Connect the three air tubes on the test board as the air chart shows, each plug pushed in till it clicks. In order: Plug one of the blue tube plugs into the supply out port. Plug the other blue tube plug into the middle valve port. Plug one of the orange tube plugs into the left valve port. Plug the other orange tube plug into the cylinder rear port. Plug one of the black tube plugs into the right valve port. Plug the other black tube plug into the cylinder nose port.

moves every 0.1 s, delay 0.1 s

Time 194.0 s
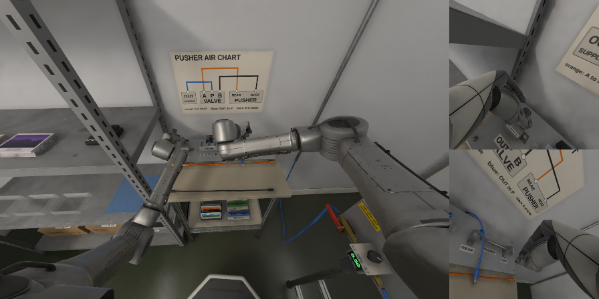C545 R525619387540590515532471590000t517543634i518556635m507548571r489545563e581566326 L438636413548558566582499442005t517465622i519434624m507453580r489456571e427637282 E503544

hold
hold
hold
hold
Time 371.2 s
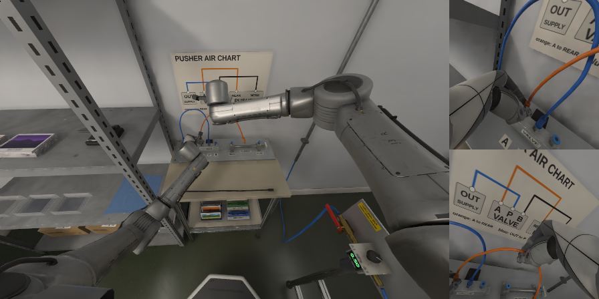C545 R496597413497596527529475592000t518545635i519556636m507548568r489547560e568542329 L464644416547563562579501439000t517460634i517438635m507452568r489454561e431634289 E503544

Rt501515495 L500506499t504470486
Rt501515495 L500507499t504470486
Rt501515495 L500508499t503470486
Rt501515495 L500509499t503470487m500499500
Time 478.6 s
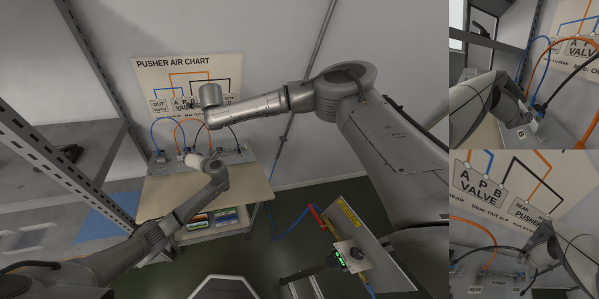C545 R491602400502599513519487597000t517544635i518555635m507548567r489546560e566536329 L460640384481558579596527503013t515470634i517429636m507453580r489457571e439638282 E503544

Rt502515495 L500501505
R501499498t502515495 L500502505
Rt502515495 L500501504
Rt502515495 L501500502
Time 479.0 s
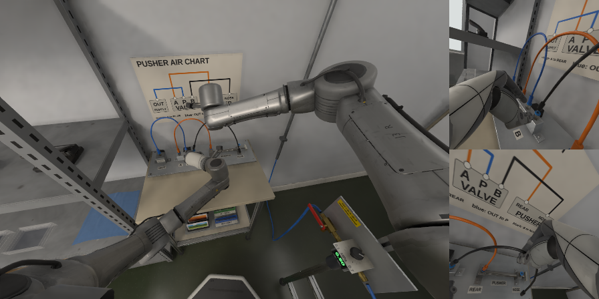C545 R491602400502599513518487597000t517544635i518555635m507548567r489546560e566536329 L460642387481559578596528502013t515470634i517429636m507453580r489457571e440637284 E503544

Rt502515495 L501500501
Rt502515495
Rt502515495
Rt502515495 L500498499
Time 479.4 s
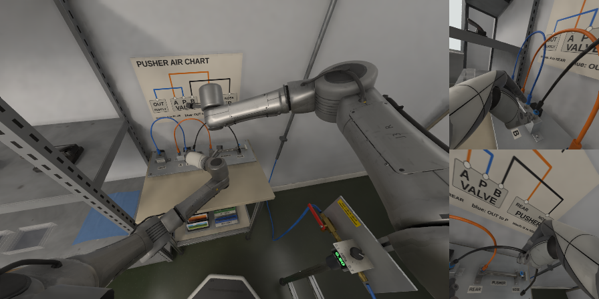C545 R491602400502599513519487597000t517544635i518555635m507548567r489546560e566536328 L460642388481559578596528502013t515470634i517429636m507453580r489457571e440637284 E503544

Rt502515495
Rt502515495 L500499499500500501500
Rt502515495
Rt502515495
Rt502515495
Rt502515495
Rt502515495
Rt502515495
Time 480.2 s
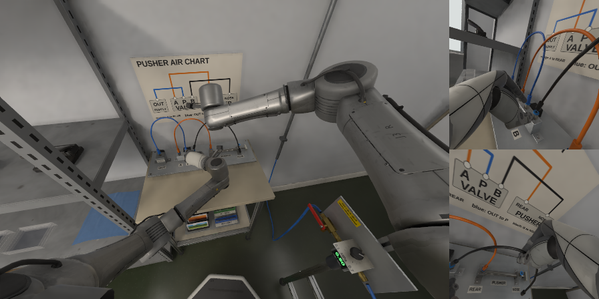C545 R491602400502599513519487597000t517544635i518555635m507548567r489546560e566536329 L460642388480559578596529502013t515470634i517429636m507453580r489457571e440637284 E503544

Rt502515495
Rt502515495
Rt502515495
Rt502515495
Rt502515495 L500498501
Rt502515495 L500498503
Rt502515495 L500499503
R500498499t502515495 L500499504
Rt502515495 L500499505
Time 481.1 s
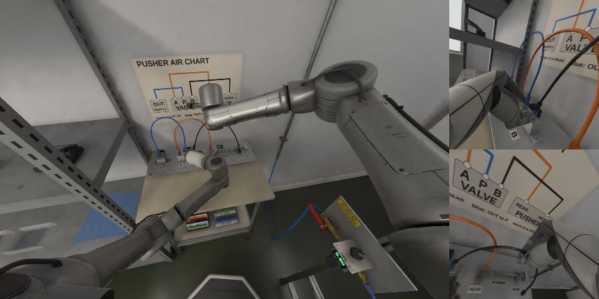C545 R491602400502599513519487597000t517544635i518555635m507548567r489546560e566536328 L460642390480559578596529502013t515470634i517429636m507453580r489457571e441636285 E503544

Rt502515495 L501499506
Rt502515495 L501499507
Rt502515495 L500499507
Rt502515495 L500499507
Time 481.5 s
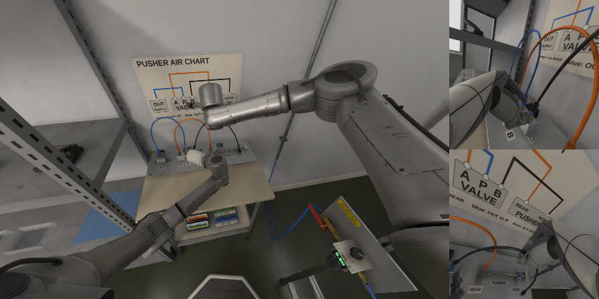C545 R491602400502599513519487597000t517544635i518555635m507548567r489546560e566536329 L460642393480559578596529502013t515470634i517429636m507453580r489457571e442635287 E503544

R500498498t502515495 L500499506
Rt502515495 L500499506e500494509
Rt502515495 L500499506
Rt502515495 L500499505
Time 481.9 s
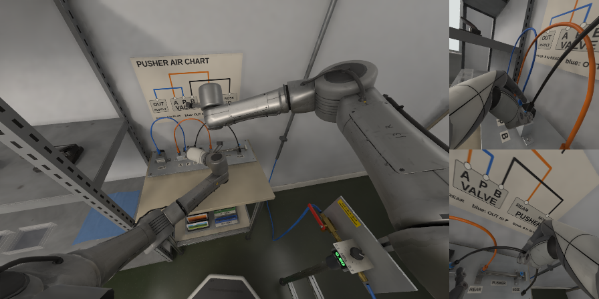C545 R491602400502599513519487597000t517544635i518555635m507548567r489546560e566536328 L460642396480559578596529502013t515470634i517429636m507453580r489457571e442634290 E503544

Rt502515495 L500499503
Rt502515495 L501499502501500500500
Rt502515495 L501499501
Rt502515495
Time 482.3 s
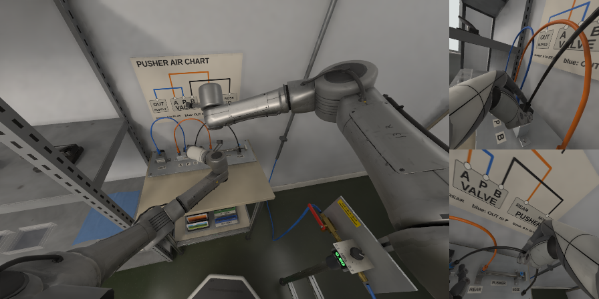C545 R491602400502599513519487597000t517544635i518555635m507548567r489546560e566536328 L460642398480559579596529503013t515470634i517429636m507453580r489457571e442633291 E503544

Rt502515495
Rt502515495
Rt502515495
Rt502515495
Rt502515495
Rt502515495
Rt502515495
Rt502515495 Li500502500
Rt502515495 L500499499t501496500i500505500
Rt502515495 Lt501495500i500506500
Rt502515495 L500499500i500507499
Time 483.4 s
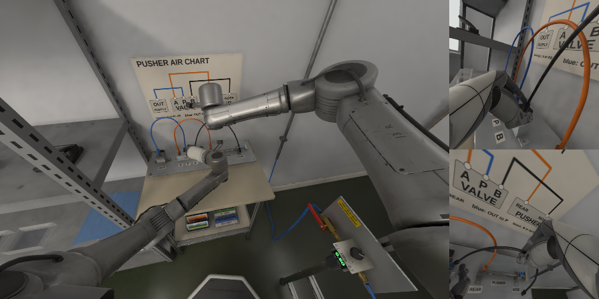C545 R491602400502599513519487597000t517544635i518555635m507548567r489546560e566536328 L460642398480558579596529503011t515469634i517431636m507453580r489457571e442632292 E503544

Rt502515495 Lt501496500i501507499
Rt502515495 Lt501496500i501506500
Rt502515495 Li500502500
Rt502515495 Lt500498499i500503499
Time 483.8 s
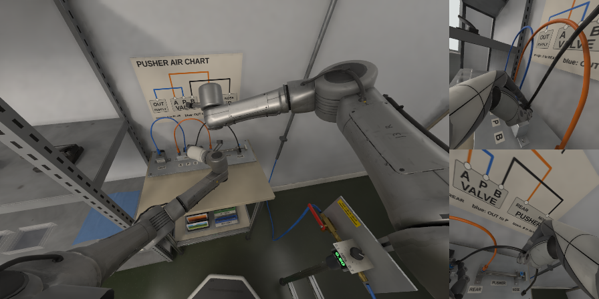C545 R491602400502599513519487597000t517544635i518555635m507548567r489546560e566536328 L460642399480558579596529503003t516464634i517438636m507453580r489457571e443632292 E503544

Rt502515495 Lt500494498i501507497m500500498r500500498
Rt502515495 Lt501490497i502511496m500500496r500500497
Rt502515495 Lt501489497r500500497
Rt502515495 Lt501488497m500500497r500500497
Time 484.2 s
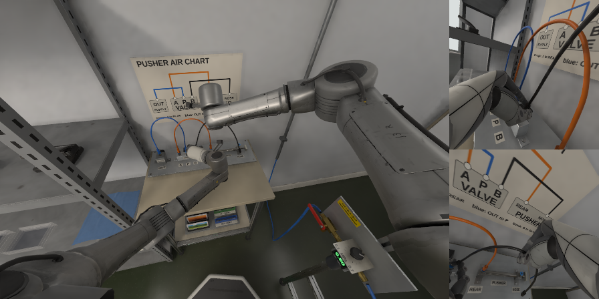C545 R491602400502599513519487597000t517544635i518555635m507548567r489546560e566536328 L460642399480558579596529503002t516464634i517439635m507453578r489457570e443632292 E503544

Rt502515495 Lt501489497i502510497m500500497r500500497
Rt502515495 Lt501489497m500500497r500500497
Rt502515495 Lt501490497m500500497r500500497
Rt502515495 Lt501490497i501511496m500500497r500499497
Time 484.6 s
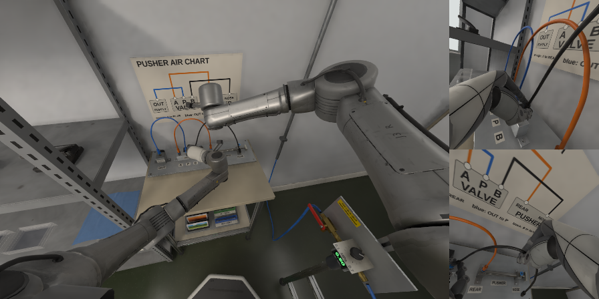C545 R491602400502599513519487597000t517544635i518555635m507548567r489546560e566536328 L460642399480558579596529503001t516463634i518438636m507452574r489457566e443632292 E503544

Rt502515495
Rt502515495 Lt501490497m500500497r500499497
Rt502515495
Rt502515495 Lt501490497m500500497r500499498
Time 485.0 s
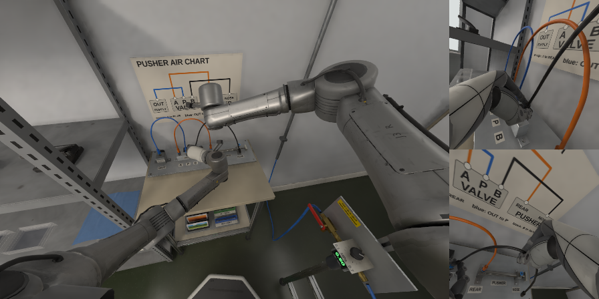C545 R491602400502599513519487597000t517544635i518555635m507548567r489546560e566536328 L460642399480558579596529503001t516463634i517439635m507452571r489456563e443632292 E503544

Rt502515495 L500498499500500499500
R500499499t502515495 L499498499500500497500
R499499499t502515495 L498498499499500495500t501490497m500499499r499499499
R498499499t502515495 L497498499499500494500
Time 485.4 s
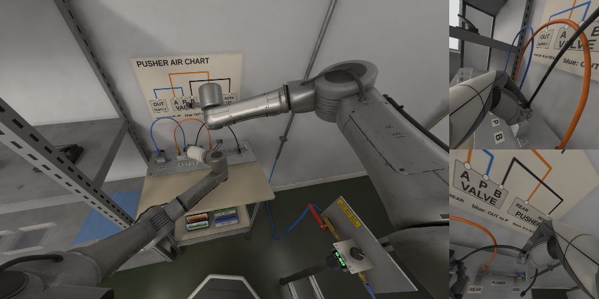C545 R491602400502599513519487597000t517544635i518555635m507548567r489546560e566536328 L460642399481559579596528503001t516463634i517439635m507452568r489455561e442632292 E503544

R497499499t502515495 L497498499500500492500
Rt502515495 L497499498500500492500
R498500498t502515495 L497499498500500492500
R498500498t502515495 L497499499499500492500
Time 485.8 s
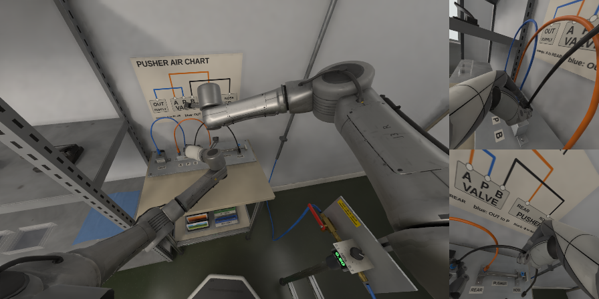C545 R490602400502599513518487597000t517544635i518555635m507548567r489546560e565536329 L459642399488561578599517502002t516463634i517439635m507451568r488454560e442633290 E503544

R498500499t502515495 L497499500499500493500
R498500499t502515495 L497500499500500494500
R498501498t502515495 L498500499500500495500
R499501498t502515495 L497500499500500495500
